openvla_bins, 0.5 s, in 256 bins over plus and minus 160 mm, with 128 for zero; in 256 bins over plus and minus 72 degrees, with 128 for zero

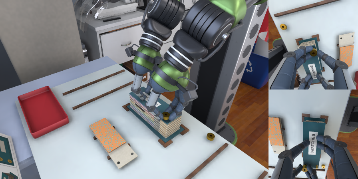R 38 11 571, 3 80 60, 69 -45 57, 17, tips 0 -17 145, 12 16 146, -12 17 146. L 84 63 491, 3 80 61, -95 22 -24, 10, tips 0 17 145, 12 -10 147, -12 -9 147. Base. Camera 446, -3 -80 -60

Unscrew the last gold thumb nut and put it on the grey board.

128 128 128 128 128 128 37 128 128 128 128 128 128 128 128 128 128 128 128 128 128 128 51 128 139 131 128 114 130 128 113 130 128 128 128
